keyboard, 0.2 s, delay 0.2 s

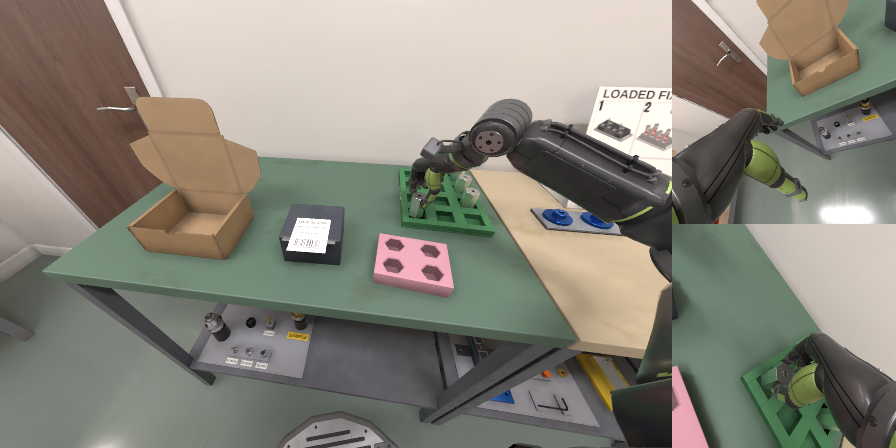R 202 312 448, 0 100 0, -32 0 95, 14, tips 15 26 124, 15 67 125, 7 44 65, -9 40 58, -21 40 53. L -454 231 116, 0 100 0, 13 0 -99, 96, tips 15 12 123, 21 -106 124, 4 -106 125, -13 -107 122, -28 -104 102. Base. Head -8 41. Camera 1235, 0 66 75, 100 0 0

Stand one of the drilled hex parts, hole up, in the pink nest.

R> a13 r23 s18 q4 x14 middle 0 1 -1 ring 0 2 -1 little 0 1 -1
